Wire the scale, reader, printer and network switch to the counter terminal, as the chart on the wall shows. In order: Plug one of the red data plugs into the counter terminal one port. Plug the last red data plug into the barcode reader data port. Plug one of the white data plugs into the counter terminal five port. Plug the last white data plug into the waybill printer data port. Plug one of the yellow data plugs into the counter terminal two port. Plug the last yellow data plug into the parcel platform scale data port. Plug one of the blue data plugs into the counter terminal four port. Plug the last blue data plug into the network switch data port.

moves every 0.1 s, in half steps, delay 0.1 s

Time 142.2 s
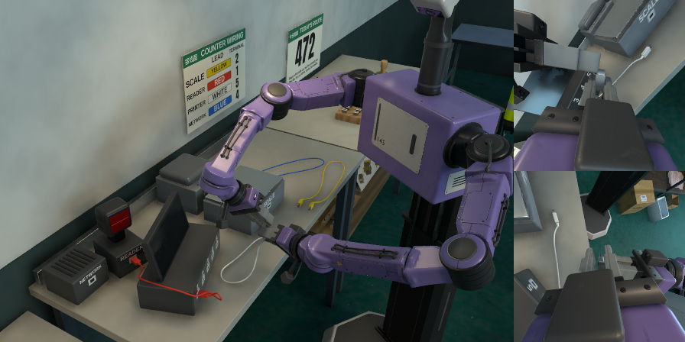C532 R509711528562576519575451456021e515647588 L508718522436530571559578521016e609671442

R491502551494500536496 L454500466499488484500
R509526570493498543500 L435500451499482477500
R520538578490498545500e481474625 L421500442498478473500
R524546579490498547500e490482623 L414500434498476471500
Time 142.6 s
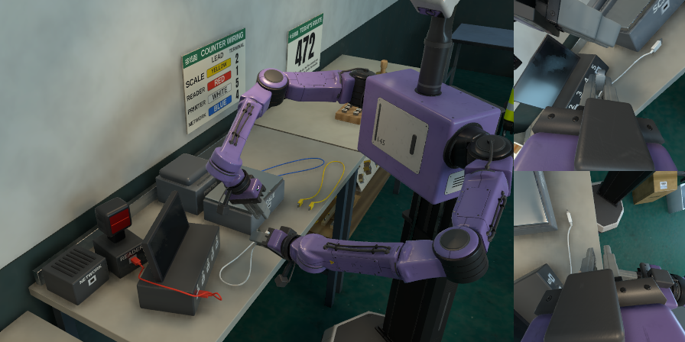C532 R507711535546587517583465457018e513641599 L500718516435535567565572525016e605666442

R524546577490498547500e497490616 L413500430498476471500
R526548577490496547500 L413500430498476471500
R526546579490496545500 L413502430498476471500
R528546580490496545500 L412502432497474469500
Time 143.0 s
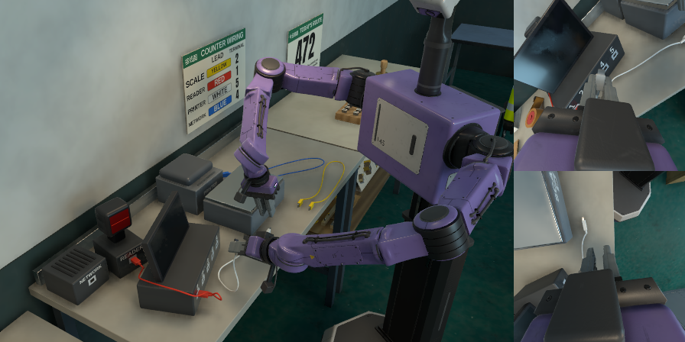C532 R511719548521597512590486460018e511638618 L486719505434546559572561534016e594656447

R526550579490498545500 L412504432497474469500
R526554579490498545500 L415502430496474471500
R520560568492498539500 L424502436498478473500
R512566548494498527500e508534539 L436500447498482479500
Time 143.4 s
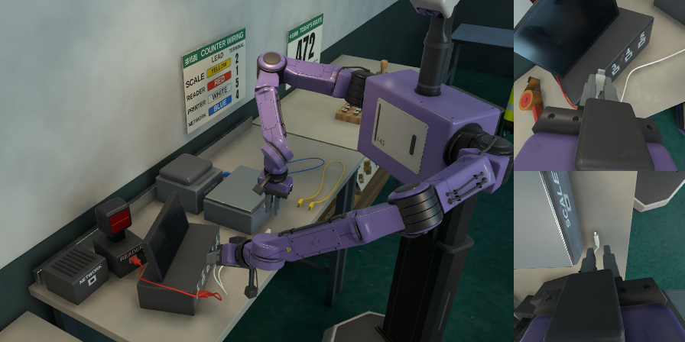C532 R515727561496600507592507461018e514638632 L473720494435559549576548543016e583649457

R504558528e502534517 L455498464499486485500
R499540512e500524502 L474498480
L490500490499496496500
hold
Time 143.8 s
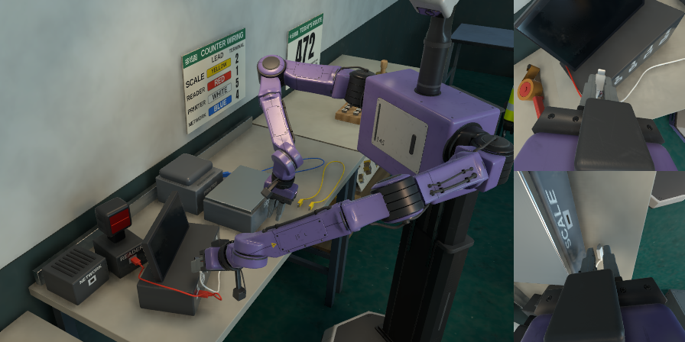C532 R516736566487599505591514461018e515643636 L465719489437564544577542548016e576650467

hold
hold
R495522503 L500500502
R491544504500502500500
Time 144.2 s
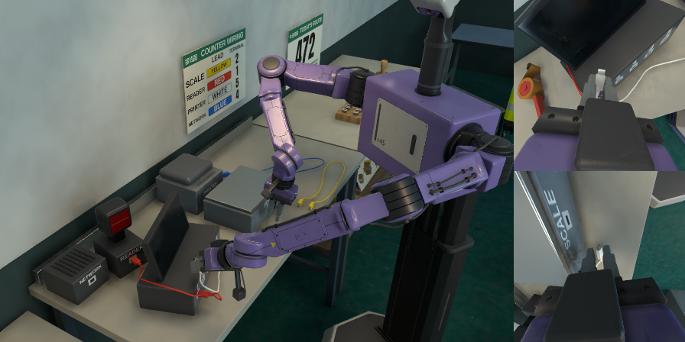C532 R516736566487599505591514461018e515643636 L465719488437564544577542549016e576650467

R488562508
R488562508500504500500
R490544506
R495524503
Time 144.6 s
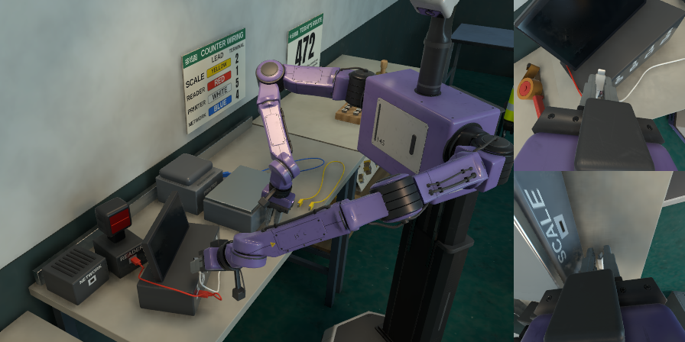C532 R514745567487599506591514460018e514647634 L465719488437565544577542548016e576650467

hold
hold
hold
R500500500500500500482
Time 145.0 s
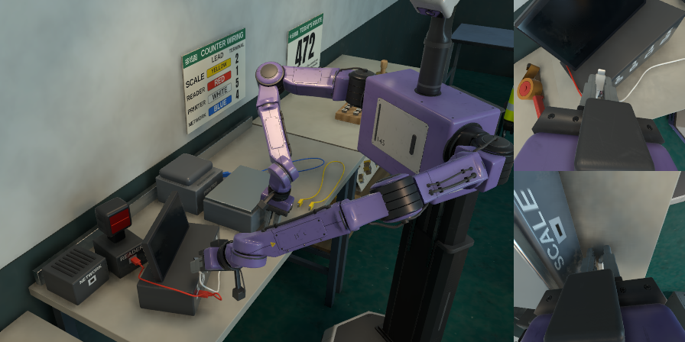C532 R514747567487599505590514460018e514648634 L465719488437564544577542548016e576650467

hold
hold
hold
hold
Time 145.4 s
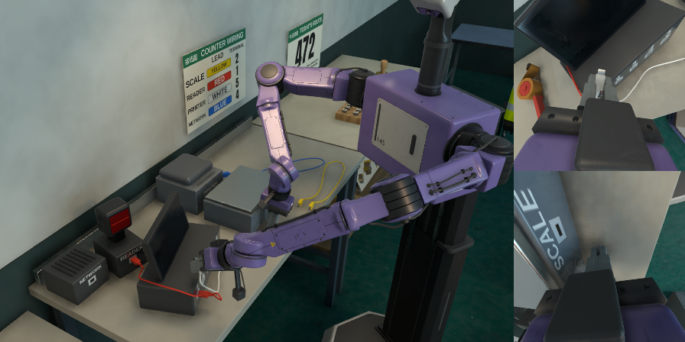C532 R514747567487599505590514460004e514648634 L465719488437564544577542548016e576650467

hold
R504472499e502494511 L506470489502492498500
R510442494500498502500 L515440479503484495500
R510408484501492506500 L525402462506476493500
R508390471501484513500 L533380454506472489500
R505388460504476519500e498444479 L534368448506468489500
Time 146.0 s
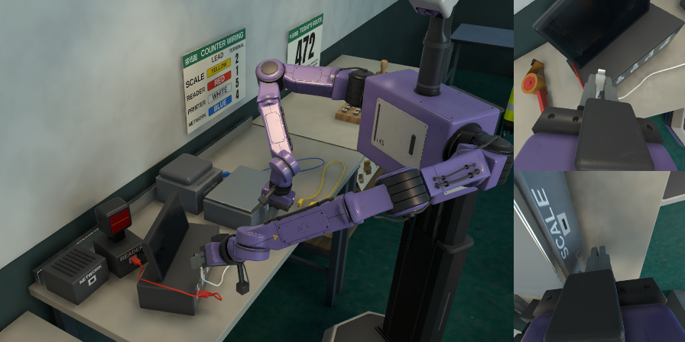C532 R515740566486599505591515461004e514645636 L467712486436565540574540554016e578641464

R499394449505468524500e497448469 L534366446507468487500
R496404444505464526500 L535368444509464486500e546372516
R494414441504464528500 L535374442509462486500
R494426443504464528500 L539382441510458484500
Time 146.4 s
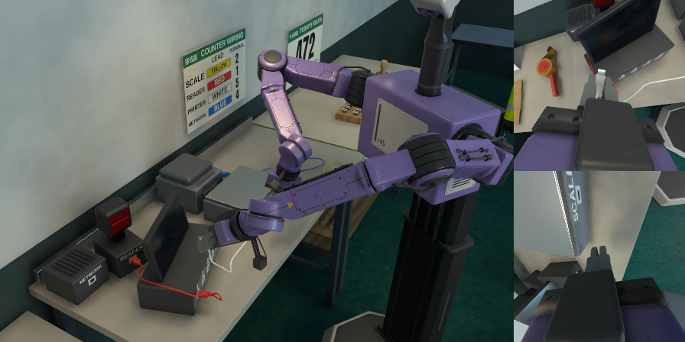C532 R515723559474597504593526476004e514636632 L472691477433568531565533568016e585621462

R497438446504462528500 L541396441510454484500
R496448450504462528500 L541412441510452484500
R495456450504462528500e498484463 L539426443510452482500
R494464452504462528500e500486463 L537438444510452482500
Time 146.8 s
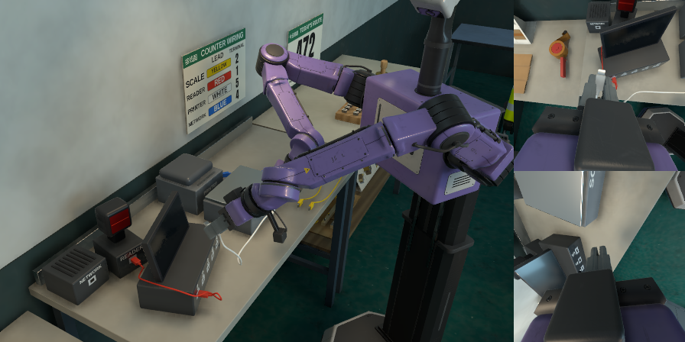C532 R514711550459591499591541496004e514629624 L479673468433572519549524584016e593604468

R494470452504462528500e500492463 L537448444510452482500
R496476454504462529500 L536460446510452484500
R498480454504462528500 L536466448510452484500
R500482455504462528500 L535474450510452484500
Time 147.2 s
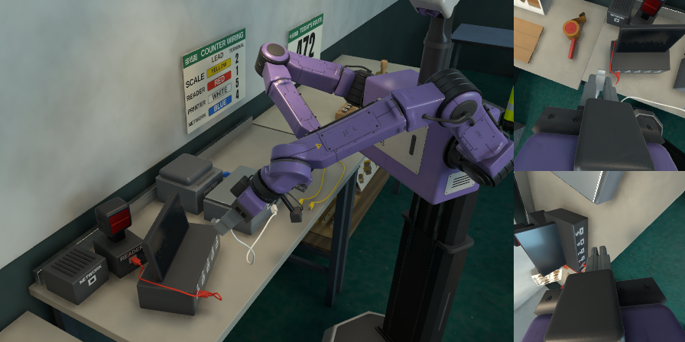C532 R514706542447584492583554516004e514627618 L485665459437577506527515595016e596595476

R500486455504462528500 L535480450510452484500
R499488457502462527500e500506473 L535484452510452484500
R497490456502462527500e499510477 L535488452510454484500
R499490457502462527500e498510481 L535490452510454484500
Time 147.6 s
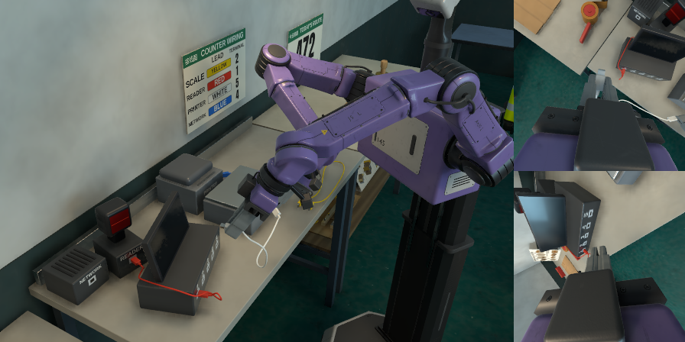C532 R513704535437575481568565533004e514627613 L490661451444583494501508600016e596592483

R500490455504462528500e498508481 L535492450510454484500
R501492455504462528500 L537494451510452484500
R502492453504462528500 L539494451510452482500
R500492455504460528500 L539492453512452482500
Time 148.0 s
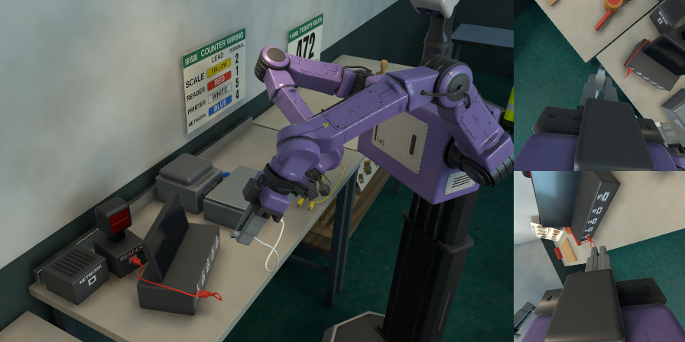C532 R513702528432566469549573547004e513628609 L496659444454588486476503597016e594592487

R501490457505462526500 L538492455510454484500
R500492463503466523500e499502496 L533494460509458486500
R501492467502472519500 L528494465506466489500
R500496480501482513500 L519496478504478491500
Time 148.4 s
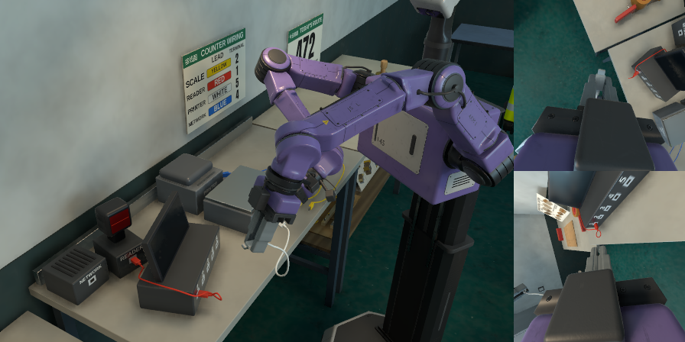C532 R513701521430557456527577557004e514628607 L502658436467592481452500588016e592594488

hold
L503498497500496498500
hold
hold
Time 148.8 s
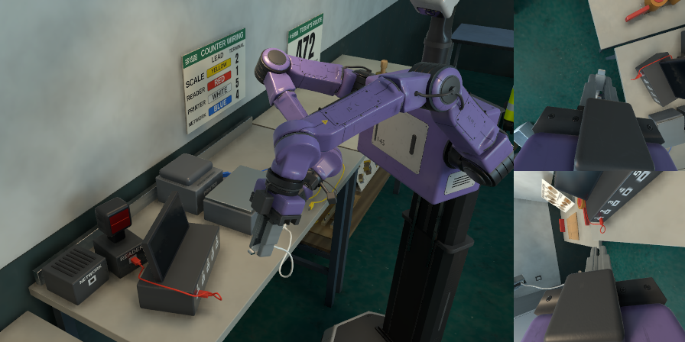C532 R513701518431553451518578560004e514628606 L504658434472594480443501582016e590595487

L502500500
hold
B500500497
B501500490
B501500478
L497498503 B502500465
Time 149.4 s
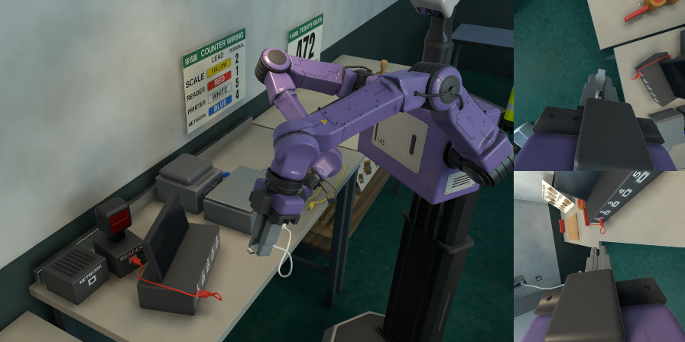C532 R513700519431553452518578559004e514628608 L503658435472594480444501583016e590595488

L495500505 B502500454
R499500504 B503500445
R499500504 L497500505 B504500437
B504500430
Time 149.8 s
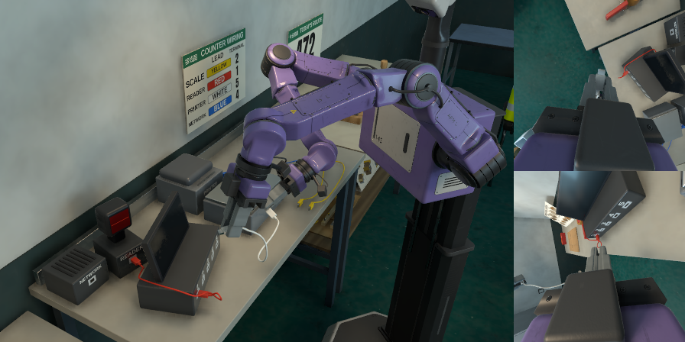C532 R507701533425553461526578557004e519628621 L486658451470594484455501589016e579595493

R500500502 B504500424
B505500420
B505500419
B505500419
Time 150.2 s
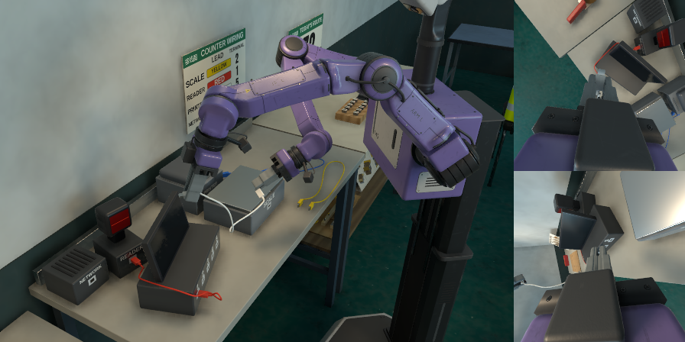C532 R501700563418553480539578549004e536628648 L460658488467594492478501598016e559595508

B504500421
L502498500 B504500425
B504500430
B504500437
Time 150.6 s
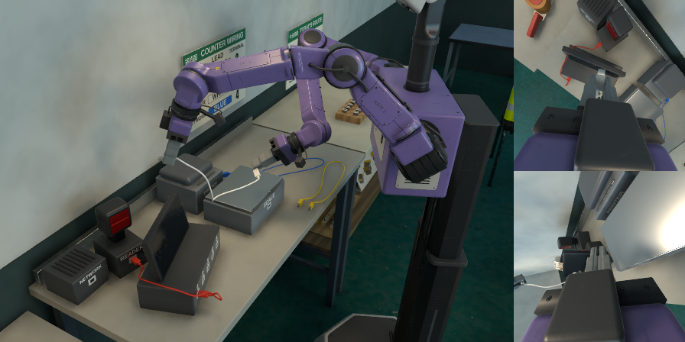C532 R501701588415553497548578540004e550628662 L447658523466594499498501600016e548595520

L500500498 B503500446
B503500457
L501500494 B502500467
B501500479
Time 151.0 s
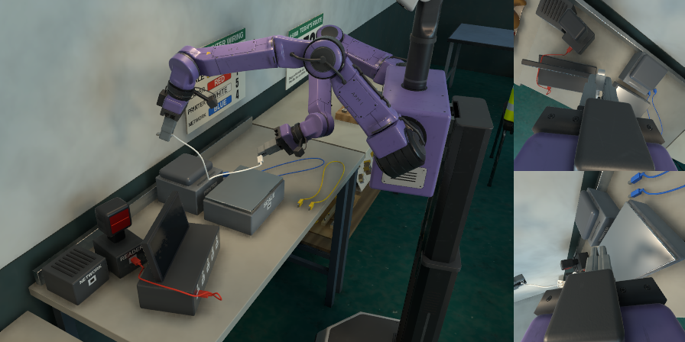C532 R505701608416553510554578531004e565628672 L441658553466594504514501599016e541595533

R501500496 B500500490
L501498494
R499500496
hold
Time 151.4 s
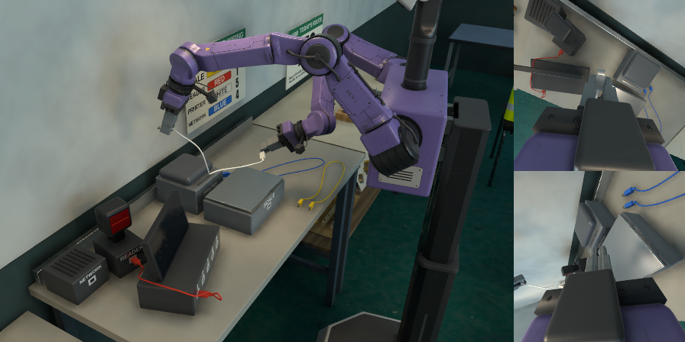C532 R507701612416553514555578529004e569628674 L440658559466594505519501598016e539595536

hold
hold
hold
hold
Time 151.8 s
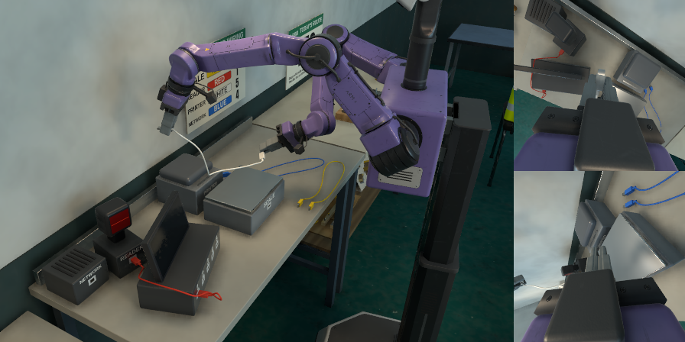C532 R507701612417553514555578529004e569628674 L440658559466594506518501598016e539595536

hold
R503500497 L514520491
R506502493 L530542482
R511502486 L551568472
R514502483 L567584463
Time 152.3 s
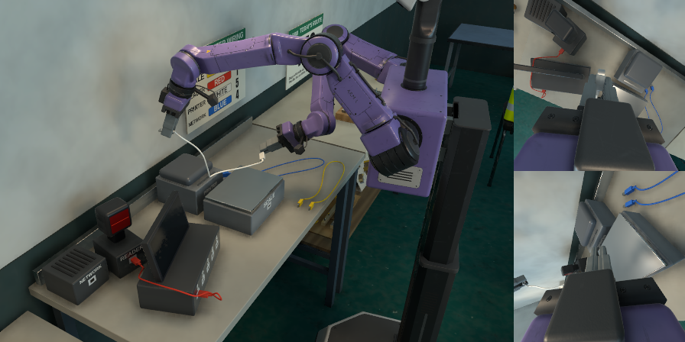C532 R507701612417553514555578529004e569628674 L442660558466594506518501598016e541594536

R515504477 L574594459
R518504475 L577596457
R519506471 L576598459
R520508472e482514480 L576600459
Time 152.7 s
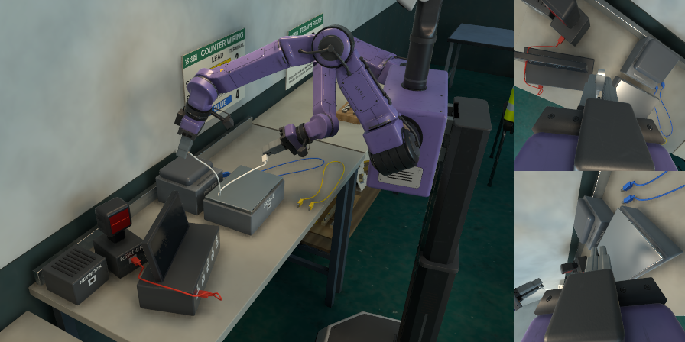C532 R509701608416553514555578529004e567629671 L453674552466594506518501598016e547589535

R523508470e482516480 L578600460
R523508468e480518477 L579600458
R523506470500498500500 L579598458500498498500
R520506472 L579600458
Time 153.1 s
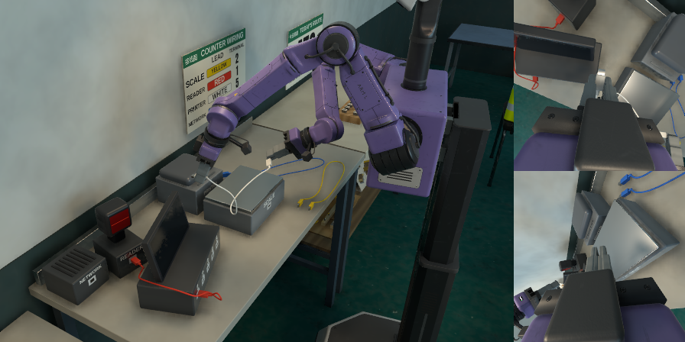C532 R513703604416553514555578529004e564631668 L465691545466594506519501598016e548587532

R518504475 L579600458
R514504481 L576598459
R512504484 L567584465
R509502488 L555568473
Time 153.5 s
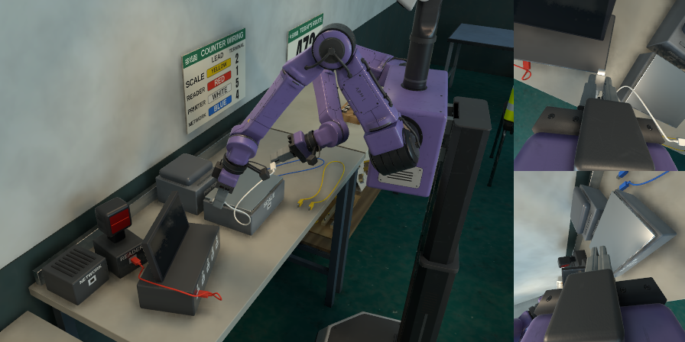C532 R516703600416553513555578530004e561632665 L477707538467594506518500598016e545588528

R506502493 L536542483
hold
hold
R502500500
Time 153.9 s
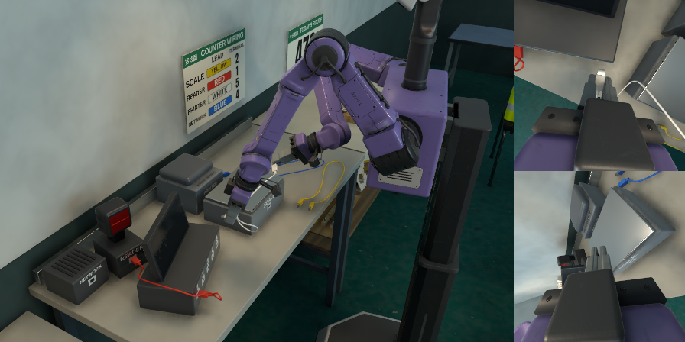C532 R517704598416553513555578530004e560632663 L484716535467594506518500598016e541590524

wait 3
L500500500
hold
L500502500
hold
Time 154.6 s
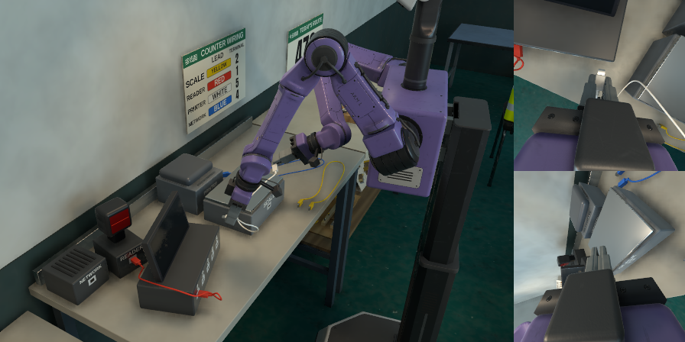C532 R517704598416553513555578530004e560632663 L485716535467594506518500598016e541590524

hold
hold
L491526494
L482552488
L482572488500500502500
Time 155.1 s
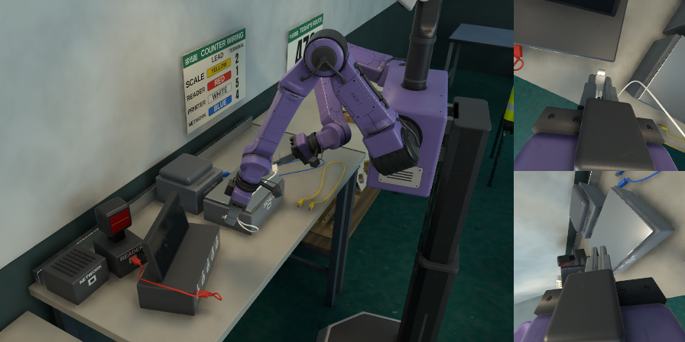C532 R517704598416553513555578530004e560632663 L484717535467594506518500598016e540591524

L486576491
L493576494
L498576498
L498572500
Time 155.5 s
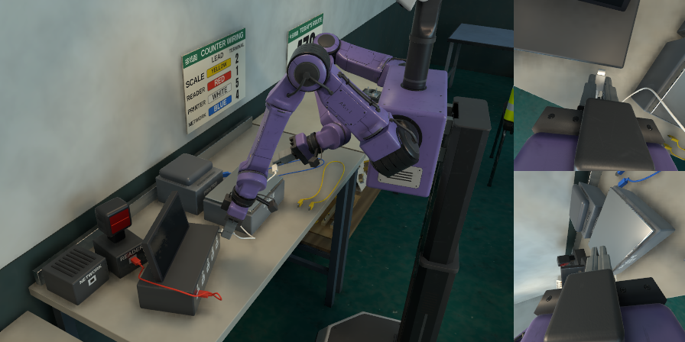C532 R517704598416553513555578530004e560632663 L482729533466594505518501598016e531599523

L498566500
L498544500
L498524500
hold
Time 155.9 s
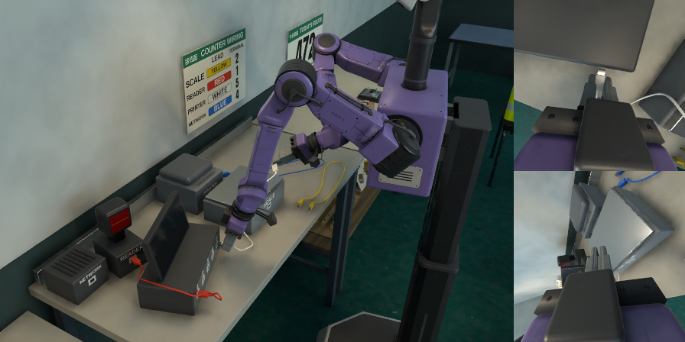C532 R517704598416553513555578530004e560632663 L481740533466594505518501598016e524608522

hold
hold
hold
hold
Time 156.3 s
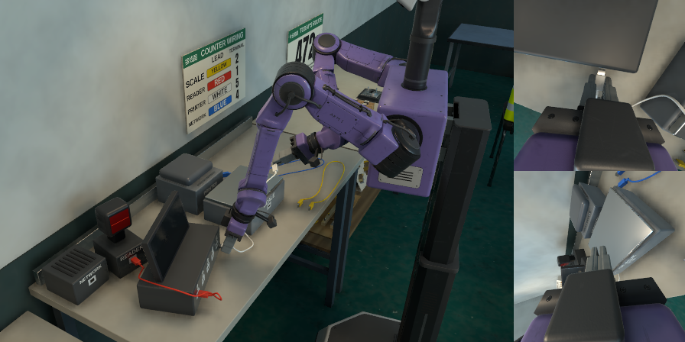C532 R517704598416553513555578530004e560632663 L481741533466594505518501598016e523609522

L496500501
L493498503
L489498502
L487498501
L487500501
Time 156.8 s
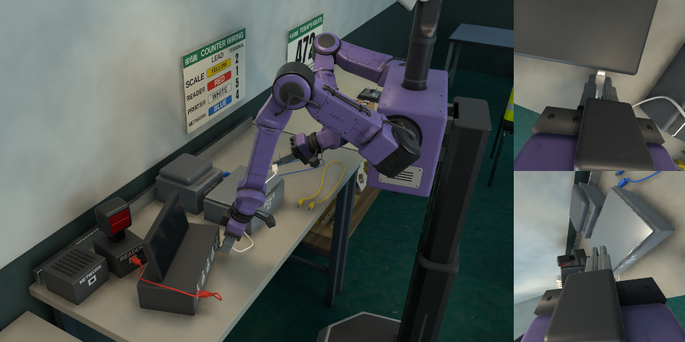C532 R517704598416553513555578530004e560632663 L480740533466594506518501598016e523609522

L483500502500498500500
L479500504
L474500505
L471500504
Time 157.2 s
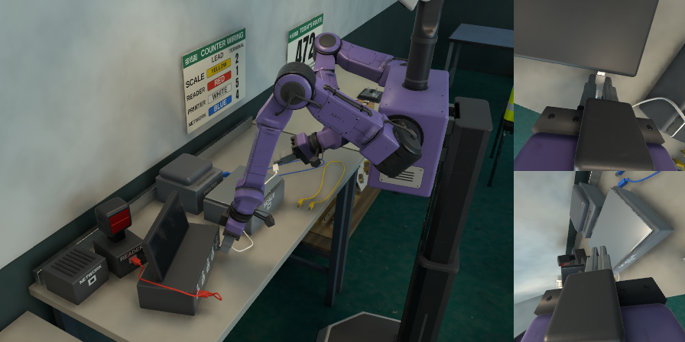C532 R518704598416553513554578530004e560632663 L480740533467594505517500599016e523609523

L496502501500500500500
L496502501500500502500
hold
hold
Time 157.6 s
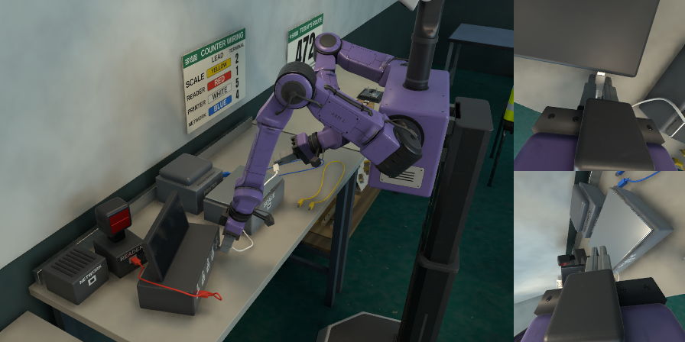C532 R517704598416553513554578530004e560632663 L480740533468595505517501599016e523609524

hold
hold
hold
L491498502501500504500
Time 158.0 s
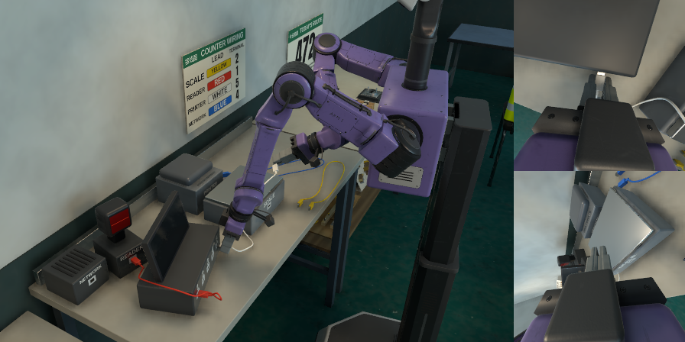C532 R517704598416553513555578530004e560632663 L480741533468595504517501599016e523609524

hold
hold
L491500502
hold
L492498500
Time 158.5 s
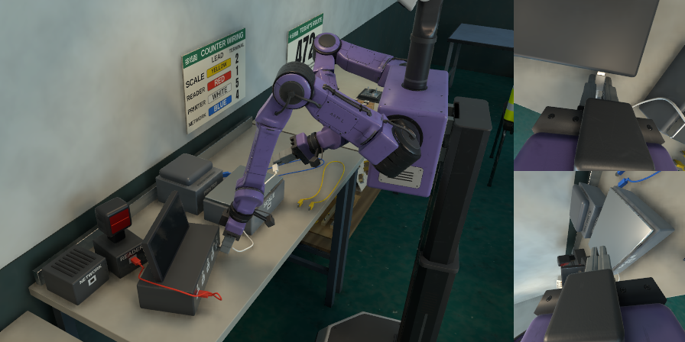C532 R517704598416553513555578530004e560632663 L480741533467594505517501599016e523609524

L492496500
L491496502
hold
L491498504
hold
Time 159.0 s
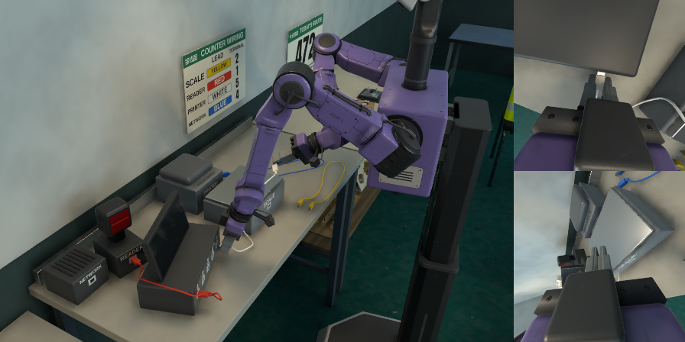C532 R517704598416553513555578530004e560632663 L480741533468594505517501599016e523609524

L493498505
L493500505
L491502502
hold
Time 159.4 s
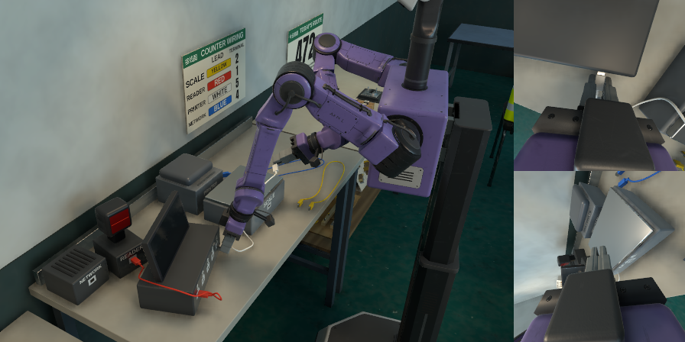C532 R517704598416553513555578530004e560632663 L480741533467594505516501599016e524609524

L494500501
hold
L493500503
L491500502502502502500
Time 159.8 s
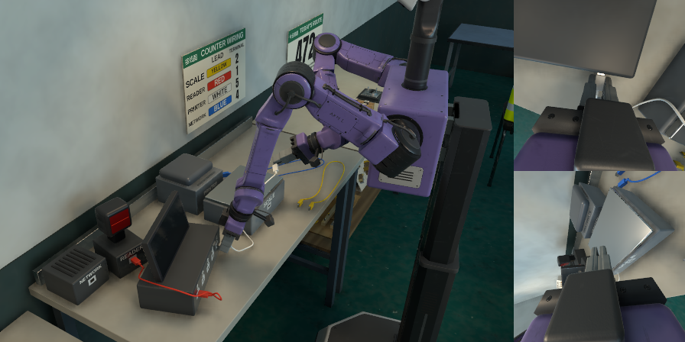C532 R517704598416553513555578530004e560632663 L480740534467594505517501599016e523609524

L489500502
L489500502
L487500501
L487500503
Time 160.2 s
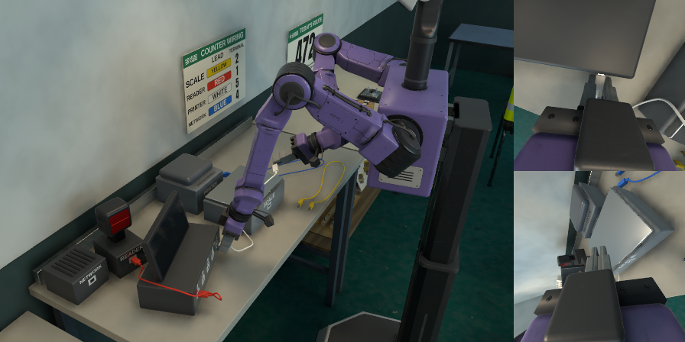C532 R517704598416553513555578530004e560632663 L480740534466594506518500598016e523609523

hold
L487500503
L485500503500502502500
hold
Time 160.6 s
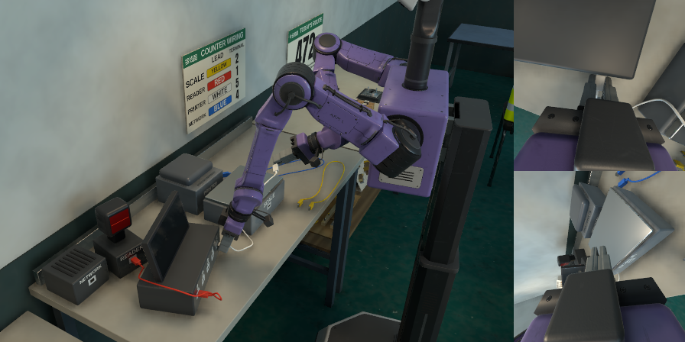C532 R517704598416553513555578530004e560632663 L479740534467594506518500598016e523610523

L485500503
L487500503
L489500504502500500500
L489500504
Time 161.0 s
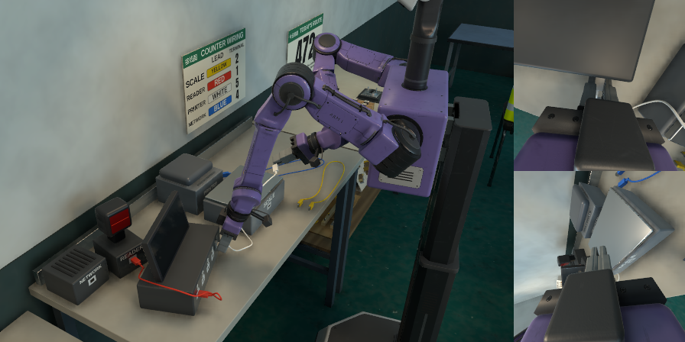C532 R517704598416553513555578530004e560632663 L478740534467594506519501598016e523610523

L487500503
hold
L498502502500500500500
hold
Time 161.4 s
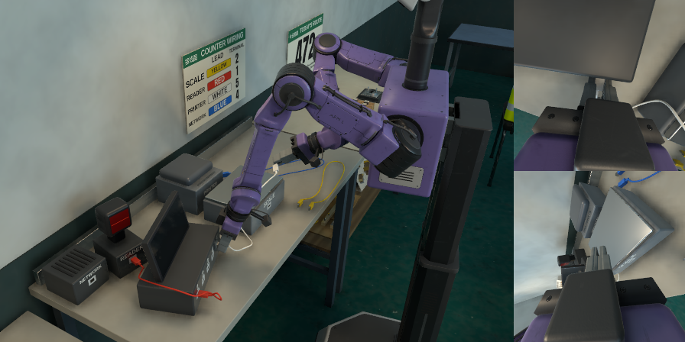C532 R517704598416553513554578530004e560632663 L478740534467594506519500598016e523610523

hold
hold
hold
L500500500
hold
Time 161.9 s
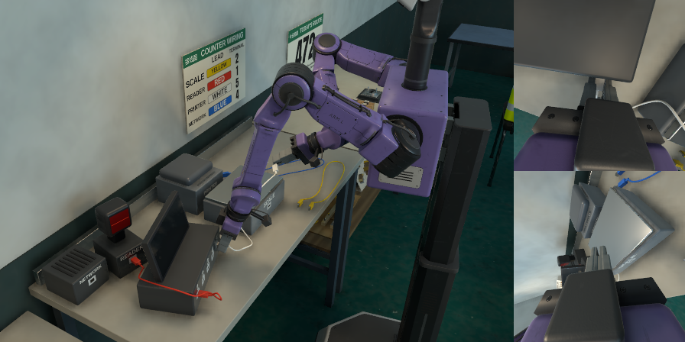C532 R517704598416553513555578530004e560632663 L478740534467594506518500598016e523610523

hold
hold
R500498500
hold
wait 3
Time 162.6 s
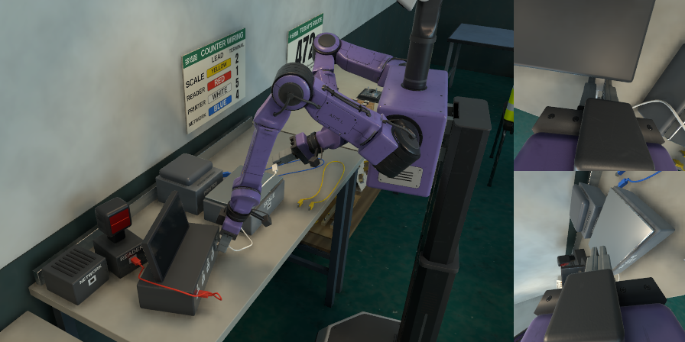C532 R517704598416553513555578530004e560632663 L478740534467594506519500598016e523610523

L500500500500500500515
L500500500500500500514
hold
hold
L502484500
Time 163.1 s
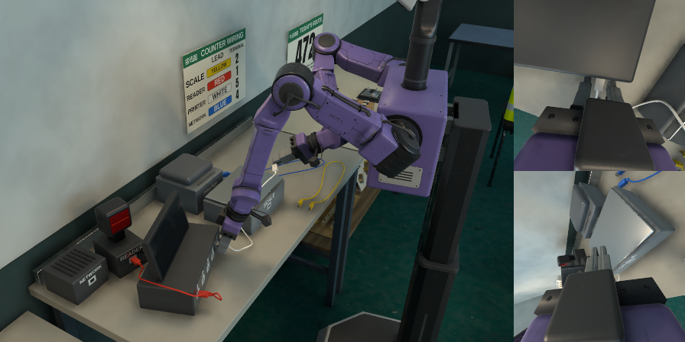C532 R517704598416553513555578530004e560632663 L478740534467594506519500598030e523610523

L506456499
R500498498 L511430504498506500500
R501496496500502502500 L513420515496516499500
R499494494 L510428529495528497500
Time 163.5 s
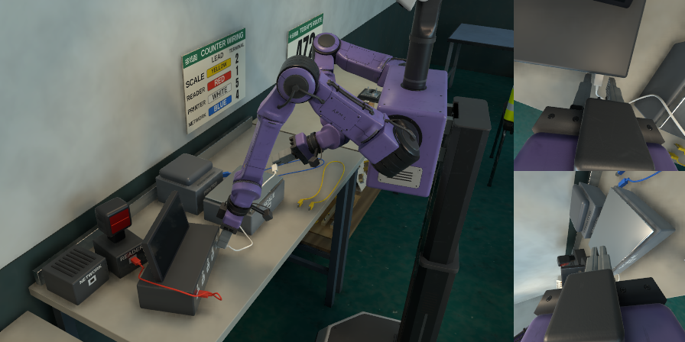C532 R517704598416553513555578530004e560632663 L479733534467594506520500598030e526605523

R496492491500502502500 L499448541493538496500
R492490490501504504500 L490466547491546496470
R492488490501504504500 L486478548491548496500
R490488488501504504500 L483482550491550496500
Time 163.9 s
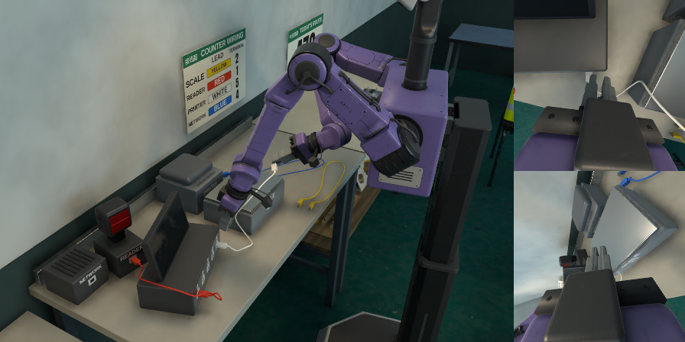C532 R516702596416552515554579529004e560632661 L479725540471595509540504592000e532598525

R491484486501506504500 L483484552491550494500
R489482483501506506500e490504479 L483486552491550494500
R490480481501506506500 L481486551491550496500
R490480481501506506500 L479488551491550496500
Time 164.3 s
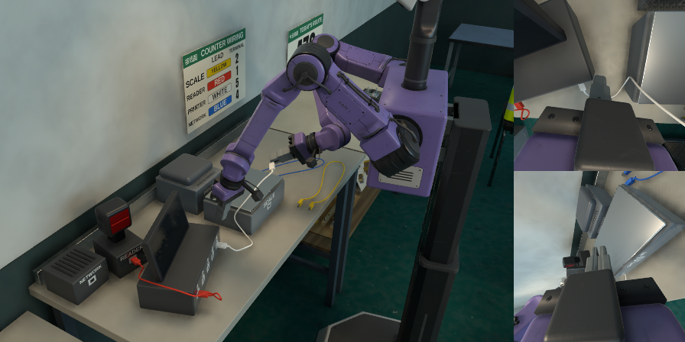C532 R515700594415549518553580528004e558632658 L476722548476597511564507577000e532599526

R488480481500508508500 L478488553491550496500
R490478481500508508500 L479488551491550496500
R490478481500508508500 L481486551491550496500
R490478481501506506500e491504474 L479486549491550496500
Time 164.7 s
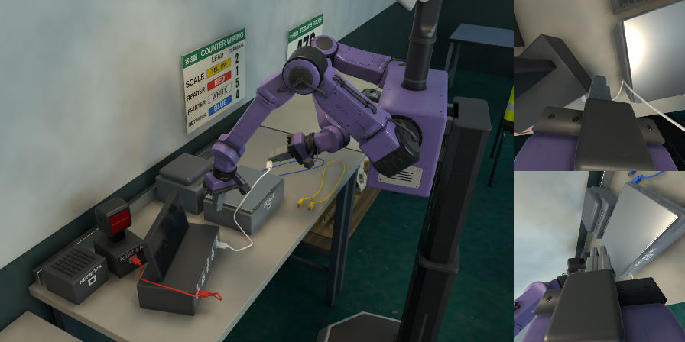C532 R513697591414546521550582526004e556632654 L473720557482598512583509555000e530601527

R490478481501506506500 L479486549491550496500
R488478481501508506500 L479488549491550496500
R487480483501508506500 L479488549491550496500
R488480481501508506500 L481488549491548496500
